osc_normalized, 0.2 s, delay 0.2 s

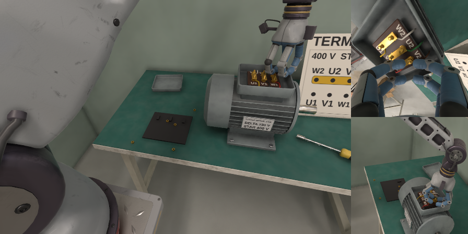R 772 -370 230, -21 -1 -98, 81 -57 -16, 13, tips 18 -14 131, 18 14 130, -18 14 130, -18 -14 130. Base. Camera 225 -214 535, 70 23 -68, 25 -96 -7

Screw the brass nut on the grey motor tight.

[0.042, 0.000, -0.002, 0.003, 0.000, 0.582, 0.79, 0.000, 0.000, 0.000, 0.000, 0.000, 0.000, 0.000, 0.000, 0.000, 0.000, 0.000, 0.000, 0.000, 0.000, 0.000]
